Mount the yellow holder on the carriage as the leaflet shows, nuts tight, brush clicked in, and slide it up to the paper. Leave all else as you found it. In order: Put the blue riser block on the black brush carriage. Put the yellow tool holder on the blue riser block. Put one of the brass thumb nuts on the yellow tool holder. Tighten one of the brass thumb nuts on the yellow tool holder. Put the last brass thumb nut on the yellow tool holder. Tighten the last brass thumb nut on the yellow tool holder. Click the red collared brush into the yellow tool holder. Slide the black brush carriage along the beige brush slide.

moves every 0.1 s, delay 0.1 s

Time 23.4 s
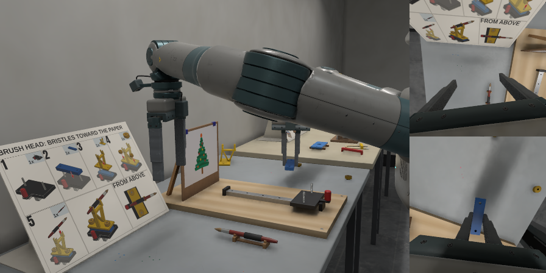C510 R574583568500600501595500469029e623510636 L479558465500600500530500595128e527504396

R477487415499510500500e424472441
R477487415499510501500e430473436
R477488417499510501500e436477433
R479488421499509501500e445480434
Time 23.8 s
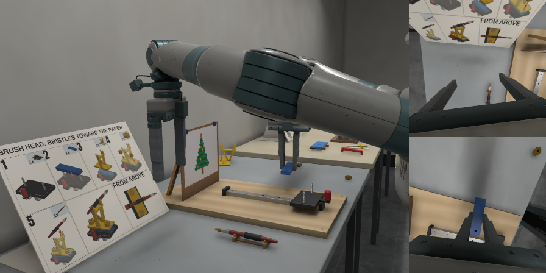C510 R567580542500600501591500459029e598500619 L479558465500600500530500595128e527504396

R483490434499508501500e457486443
R488493449e470490457
R493495469499504500500
hold
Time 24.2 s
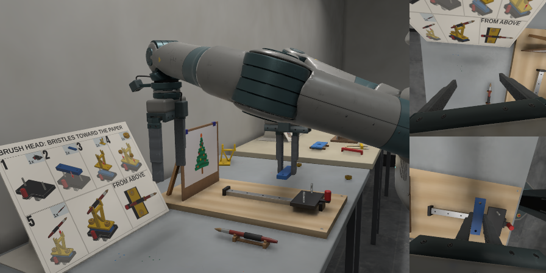C510 R561577520500600501587500451029e583494600 L479558465500600500530500595128e527504396

R499498494499501500500
hold
hold
hold
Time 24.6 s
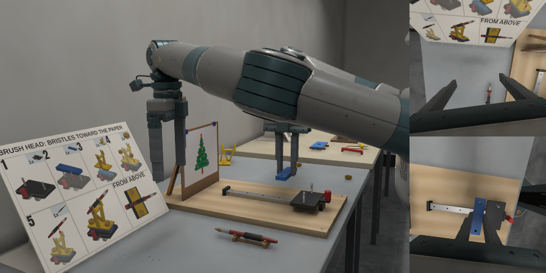C510 R559576516500600500586500450029e581493596 L479558465500600500530500595128e527504396

hold
hold
R501500502
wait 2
R502499501
hold
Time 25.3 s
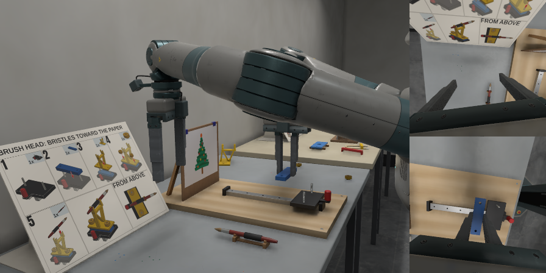C510 R559576516500600500586500450029e581494596 L479558465500600500530500595128e527504396

hold
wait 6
R507501495
R515503489
R525505480
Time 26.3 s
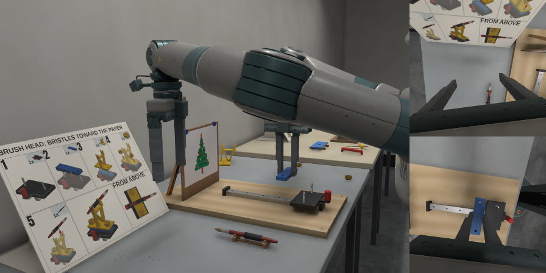C510 R560576516500600500586500450029e581494596 L479558465500600500530500595128e527504396

R532505474
R533505474
R528506478
R519506486499499500500
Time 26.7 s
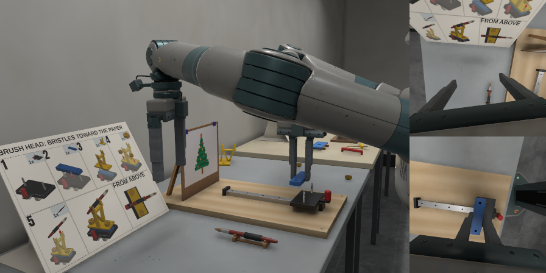C510 R569578508500600501586501450029e578492590 L479558465500600500530500595128e527504396

R511507493
R506507498
R503507500
R501507500
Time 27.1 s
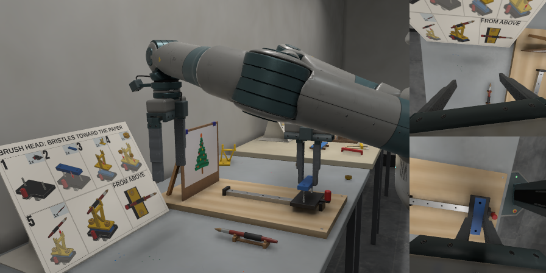C510 R572580505500600500587500450029e576492587 L479558465500600500530500595128e527504396

R501508500e498502498
R501510500e497504498
R501512500
R501513500
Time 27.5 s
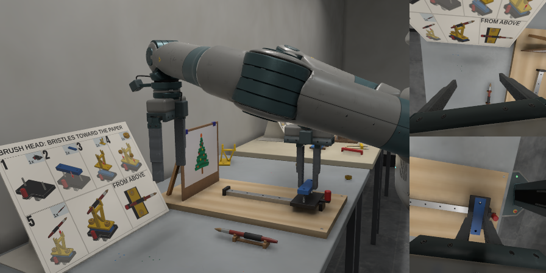C510 R572583505500600500587500450029e575493587 L479558465500600500530500595128e527504396

R501514501
R501514501
R502513501
R501509500
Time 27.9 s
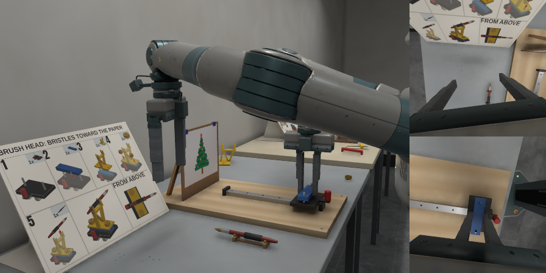C510 R572588505500600500587500450029e574495586 L479558465500600500530500595128e527504396

hold
hold
hold
R501501501500500500517
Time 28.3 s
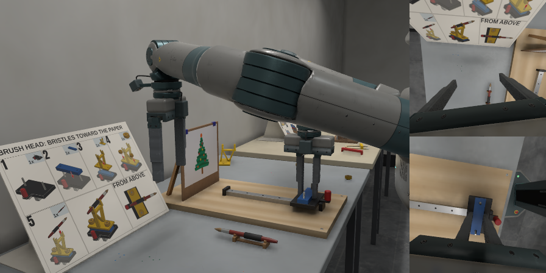C510 R572590505500600500587500450029e573497586 L479558465500600500530500595128e527504396

hold
hold
hold
R502497500
R502486500
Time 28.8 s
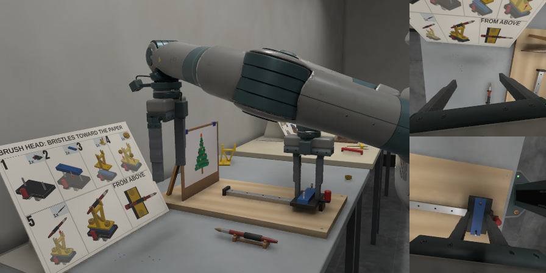C510 R572590505500600500587500451046e573497586 L479558465500600500530500595128e527504396

R501473501500501501500
R500464505500502501500
R497462513500504500500
R492467531500508500500
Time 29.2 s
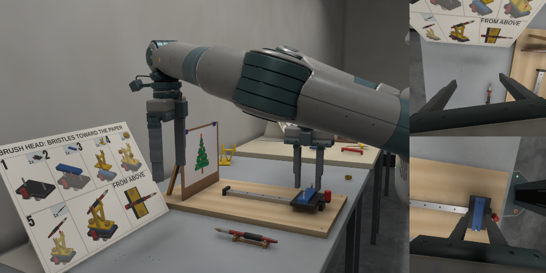C510 R572583506499600500586501449046e575493587 L479558465500600500530500595128e527504396

R485473551500512500500e537494551
R480480568500515500500
R478485579500517500497
R477489583500517500500
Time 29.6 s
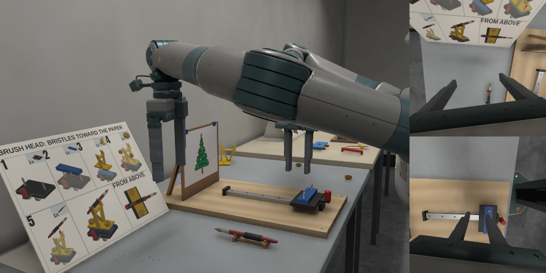C510 R567574521500600500579500439045e585490600 L479558465500600500530500595128e527504396

R476492585500518500500e551517557
R475494586501518500500
R475495587501519500500
R475495587501519500500
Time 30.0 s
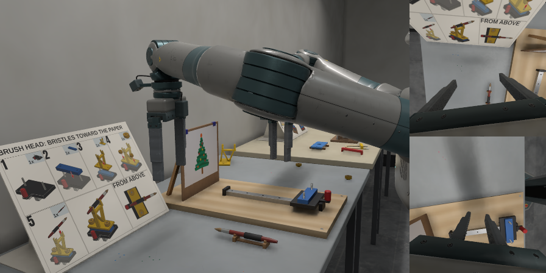C510 R561572544500600499568499427043e602496619 L479558465500600500530500595128e527504396

R475496587501519500497
R475496587501518500500e534516525
R474496587502518501500e528513519
R474495587502518501500e523511515
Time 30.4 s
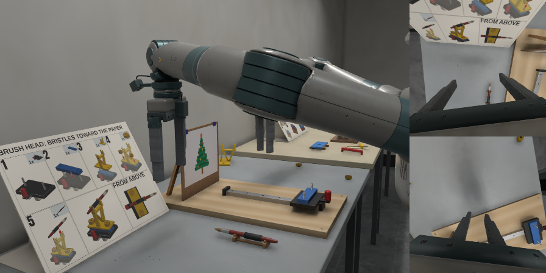C510 R552571574500600498550498413040e615502630 L479558465500600500530500595128e527504396

R474495587502519501500e516511511
R474495587501519500500e510510508
R474495587501518500500e504507504
R474495586501518500500e497507501
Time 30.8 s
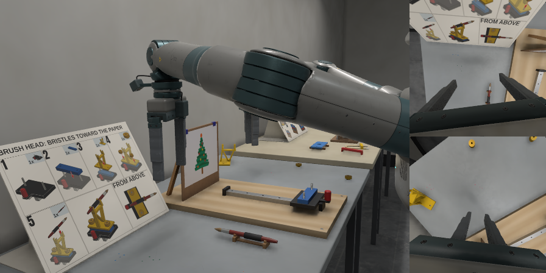C510 R544569601500600499531499405040e622505634 L479558465500600500530500595128e527504396

R474495586502518500500e491506498
R474495586502519501500e483506495
R474495586502519501500e476505491
R474496584502518501500
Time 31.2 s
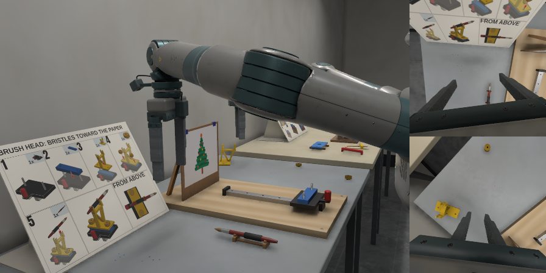C510 R535568628500600498512498401040e621507635 L479558465500600500530500595128e527504396

R475495580502517501500
R480496566502514500500
R485496550502511500500
R490497530
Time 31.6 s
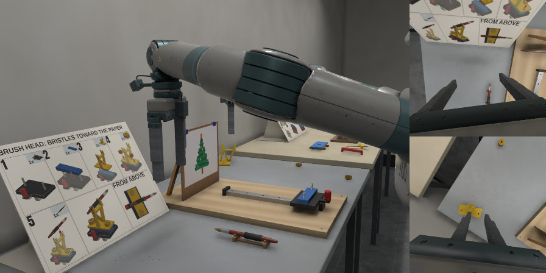C510 R529567653500600498494498400040e612509631 L479558466500600500530500595128e527504396

hold
hold
hold
hold
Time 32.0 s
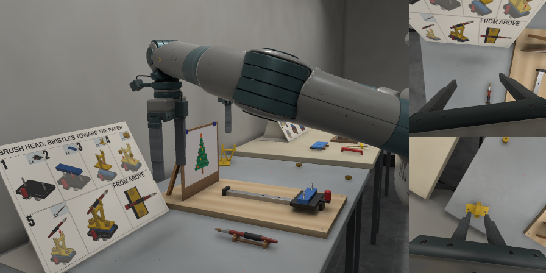C510 R527567658500600499490499400040e606510627 L479558465500600500530500595128e527504396

hold
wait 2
R501498498
R501498497
hold
